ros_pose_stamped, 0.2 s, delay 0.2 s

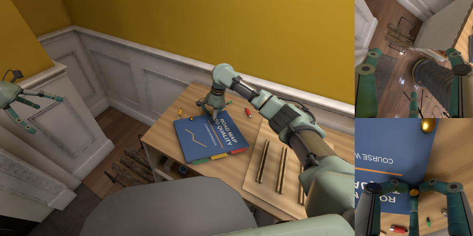R 582 -258 24, 0 0 -100, 97 -24 0, 25, tips 0 -20 132, 18 9 132, -17 10 132. L 577 448 166, 11 -41 -91, 29 -86 42, 142, tips 0 82 147, 71 -41 147, -71 -41 147. Base. Head -9 49. Camera 104 -10 586, 65 -10 -75, -15 -99 0
right_pose: {position: {x: 0.5816, y: -0.2582, z: 0.0242}, orientation: {x: 0.788, y: 0.616, z: -0.001, w: 0.001}}
right_gripper: {position: 0.0248}
right_thumb: {thumb_x: 0.0000, thumb_y: -0.0205, thumb_z: 0.1317}
right_index: {index_x: 0.0185, index_y: 0.0092, index_z: 0.1323}
right_middle: {middle_x: -0.0171, middle_y: 0.0105, middle_z: 0.1320}
left_pose: {position: {x: 0.5766, y: 0.4483, z: 0.1659}, orientation: {x: 0.964, y: 0.156, z: 0.024, w: 0.215}}
left_gripper: {position: 0.1421}
left_thumb: {thumb_x: 0.0000, thumb_y: 0.0815, thumb_z: 0.1470}
left_index: {index_x: 0.0709, index_y: -0.0410, index_z: 0.1468}
left_middle: {middle_x: -0.0708, middle_y: -0.0412, middle_z: 0.1469}
base: {forward: 0.0000, left: 0.0000, turn_left: 0.000}
head: {pan: -0.148, tilt: 0.850}

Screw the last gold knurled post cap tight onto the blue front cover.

right_pose: {position: {x: 0.5817, y: -0.2572, z: 0.0243}, orientation: {x: 0.454, y: 0.891, z: -0.001, w: 0.001}}
right_gripper: {position: 0.0252}
right_thumb: {thumb_x: 0.0000, thumb_y: -0.0208, thumb_z: 0.1326}
right_index: {index_x: 0.0184, index_y: 0.0101, index_z: 0.1332}
right_middle: {middle_x: -0.0169, middle_y: 0.0107, middle_z: 0.1319}
left_pose: {position: {x: 0.5765, y: 0.4482, z: 0.1660}, orientation: {x: 0.964, y: 0.156, z: 0.024, w: 0.214}}
left_thumb: {thumb_x: 0.0000, thumb_y: 0.0816, thumb_z: 0.1469}
left_index: {index_x: 0.0712, index_y: -0.0413, index_z: 0.1470}
left_middle: {middle_x: -0.0707, middle_y: -0.0412, middle_z: 0.1470}
